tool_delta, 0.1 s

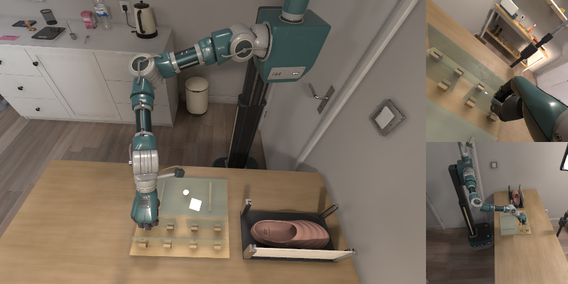R -162 700 227, 0 100 1, -1 1 -100, 0, tips 16 39 124, 21 52 125, 5 52 125, -13 52 121, -28 51 110. Base. Camera 802, 4 77 64, 100 -5 0

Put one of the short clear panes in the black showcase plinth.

R500500491500500501500t506538479i499482490m500488494r501495497l502498499
